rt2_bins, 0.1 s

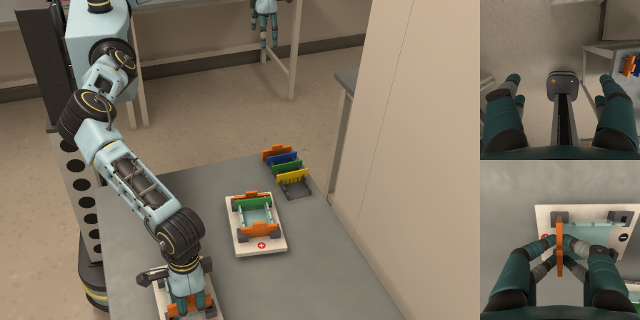R 176 -756 83, 0 0 -100, -10 99 0, 2, tips 19 -10 130, 19 9 131, -19 9 131, -19 -10 130. L 538 38 272, 0 0 -100, 0 -100 0, 112, tips 19 66 131, 19 -66 131, -19 -66 131, -19 66 131. Base. Camera 164 -1292 921, 17 74 -65, 98 -22 0

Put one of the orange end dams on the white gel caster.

0 128 128 128 128 128 128 255 128 128 128 128 128 128 128 128 128 128 128 128 128 128 128 128 128 128 0 128 128 128 128 128 128 128 128 128 128 128 128 128 128 128
